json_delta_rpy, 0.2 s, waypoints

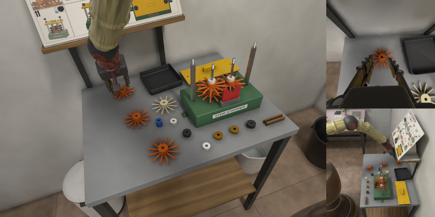R 792 336 68, 51 3 -86, 6 -100 0, 47. Base. Camera 125 263 545, 70 -9 -71, -24 -97 -11

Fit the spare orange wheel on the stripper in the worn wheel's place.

{"arm": {"position": {"x": 4.2, "y": -1.7, "z": -6.0}}, "base": {"forward": 0.1, "left": 0.0, "turn_left": 0.0}}
